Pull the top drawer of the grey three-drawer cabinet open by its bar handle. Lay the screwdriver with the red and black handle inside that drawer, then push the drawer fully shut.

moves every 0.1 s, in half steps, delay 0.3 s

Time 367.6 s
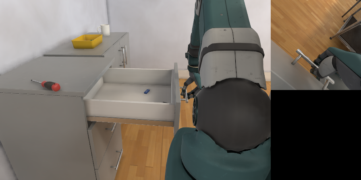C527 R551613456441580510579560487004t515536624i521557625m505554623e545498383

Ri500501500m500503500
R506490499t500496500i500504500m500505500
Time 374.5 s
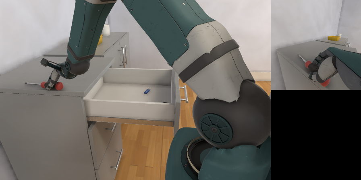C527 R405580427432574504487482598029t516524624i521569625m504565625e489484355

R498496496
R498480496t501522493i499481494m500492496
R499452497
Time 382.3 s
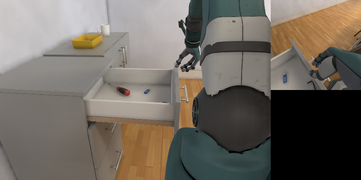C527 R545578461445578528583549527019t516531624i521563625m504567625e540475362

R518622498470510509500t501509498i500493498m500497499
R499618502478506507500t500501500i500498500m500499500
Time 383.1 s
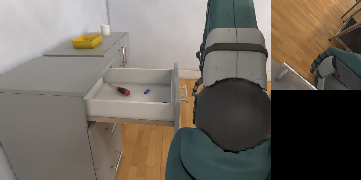C527 R563614454441580510579560487002t516540623i521554624m504559625e551499382

hold
hold
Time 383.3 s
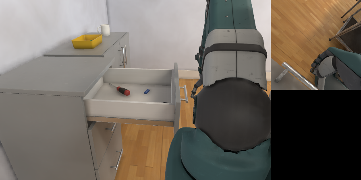C527 R563615454441580510579560487003t516539623i521555624m504559625e551500383

R494498501
R484498502
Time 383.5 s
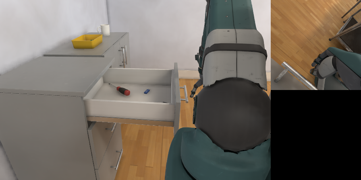C527 R563615454441580510579560487007t515536624i521558625m504558625e551500383

R473500504
R462500506
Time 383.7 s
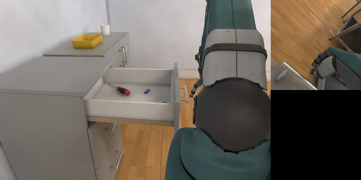C527 R562615454441580510579560487008t515536624i521558625m504558625e551500383

R451498509
R438498510t500498501
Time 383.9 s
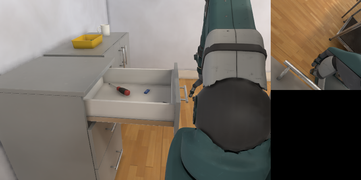C527 R561615455441580510579560487008t515536624i521558625m504558625e551500383

R417500513t500494502
R402502517t500491503
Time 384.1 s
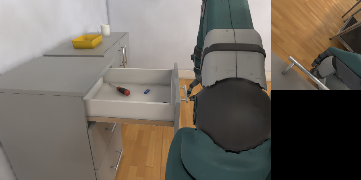C527 R557615455441580510579560487004t515539623i521558625m504558625e549500383

R394502519t500490503
R392500518t500490503
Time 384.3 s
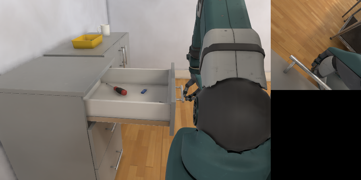C527 R551615456441580510579560487002t515542622i521558625m504558625e546500384

R390500518t501490502
R392498518t501490502
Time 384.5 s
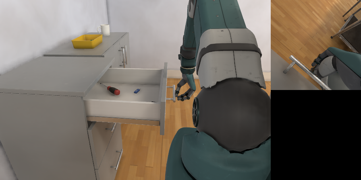C527 R541615458441580510579560487004t515540623i521558625m504558625e541500385

R392498518
R391498519t500490502
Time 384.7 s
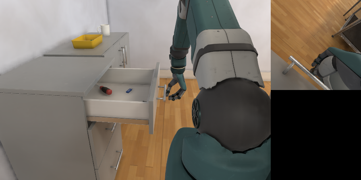C527 R533615459441580510579560487005t515538624i521558625m504558625e536500386

R391498519
R391498519
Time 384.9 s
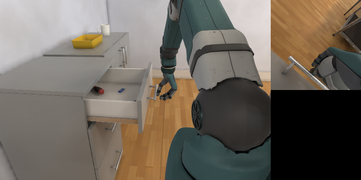C527 R519615462441580510579560487007t515537624i521558625m504558625e530501386

R391496519
R391496519t500491501
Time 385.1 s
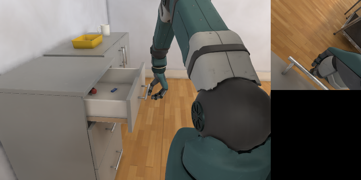C527 R509615463441580510579560487007t515536624i521558625m504558625e525503387

R395496517
R401498516
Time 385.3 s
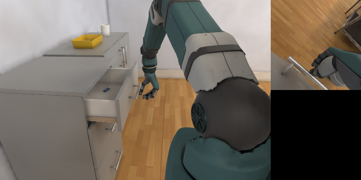C527 R498615465441580509579560487008t515535625i521558625m504558625e520506388

R417498513
R437498511
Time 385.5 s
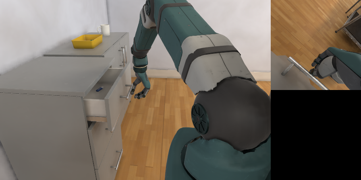C527 R487615467441580509579560487008t515535624i521558625m504558625e514509388

R456498509t499495501
R465500506
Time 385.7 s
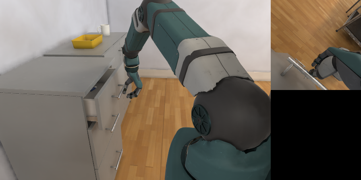C527 R478615468441580509579560487010t516534624i521558625m504558625e509513389

R471498505t500497501
R476500503t500498501
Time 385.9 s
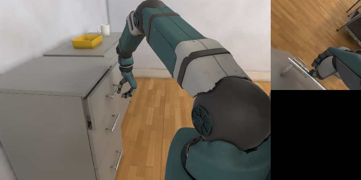C527 R472615469441580509579560487012t515532625i521558625m504558625e506516389

R486500503t500504499
hold
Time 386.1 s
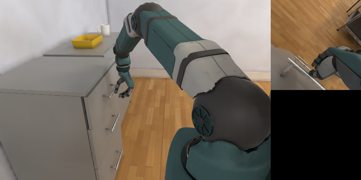C527 R469615470441580510579560487013t515530625i521558625m504558625e504518389

R494500501
Rt500498501
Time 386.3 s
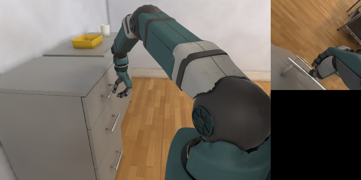C527 R467615470441580510579560487010t515533625i521558625m504558625e503519389

Rt500496501i500502500m500502500
R506500499t500495501
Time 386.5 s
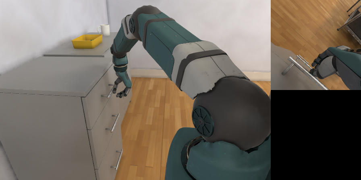C527 R467615470441580510579560487007t515536624i521558625m504558625e503520389

R518498498500502500500t501494501
R540488493500506500500t501483500i500510500m500510500
R564476487500510500500t500491500i500507500m500507500
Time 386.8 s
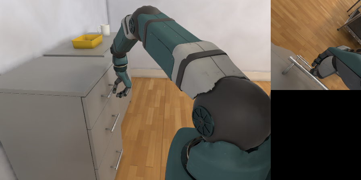C527 R466615470441580510579560487007t515537624i521559625m504559625e503520389

R579462485500512500500t500490500i500511500m500511500
R582450485500514500500t499490500i500514500m500514500
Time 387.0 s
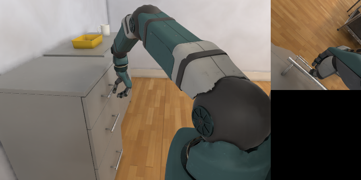C527 R468615470441580510579560487012t515533624i521560625m504560625e503519389

R579444485498514499500t500491500i500511500m500511500
R574444486498512499500t500489500i500513500m500514500
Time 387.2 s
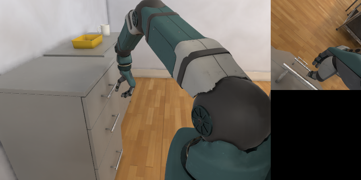C527 R474612469441580512578560484028t516524625i521566625m504567625e506514388

R562454490498510499500i500507500m500507500
R540468493500506500500t500483500i500516500m500516500
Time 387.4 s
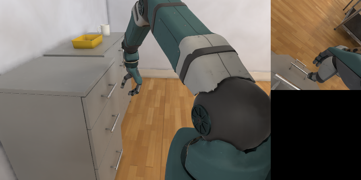C527 R482608468442580515577560481038t515520625i521573625m504573625e511506386

R522484495500504500500t500479499i500518500m500520500
hold
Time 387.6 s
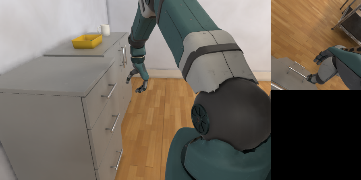C527 R490602466442580518576560477052t515514625i521580625m504581625e515501384

Ri500507499
Ri500503499
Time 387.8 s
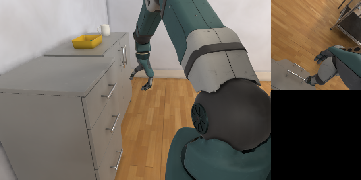C527 R495598466443580519576560475065t515507625i521587626m504587626e517497382

Rt500499500
hold
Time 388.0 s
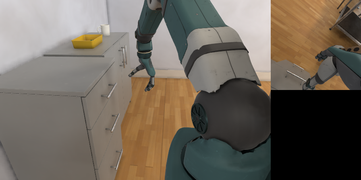C527 R496597465443580520575560474094t515492624i521601625m504602626e518496382

hold
hold
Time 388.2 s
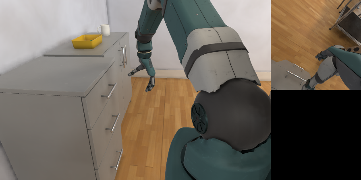C527 R496597465443580520575560474096t515490624i521602625m504604625e518497382

hold
hold
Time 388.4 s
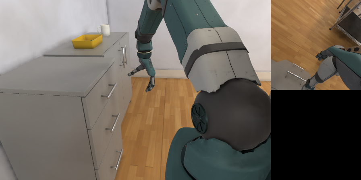C527 R496597465443580520575560474096t515489624i521604625m504604625e518497382

hold
hold
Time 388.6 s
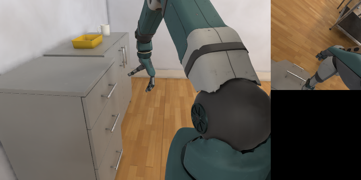C527 R496597465443580520576560474096t515489623i521604625m504604625e518497382

hold
hold
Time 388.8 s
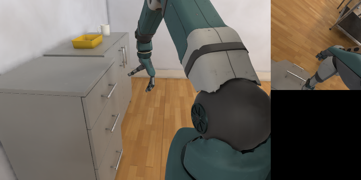C527 R496597465443580520576560474096t515489624i521604625m504604625e518497382

done
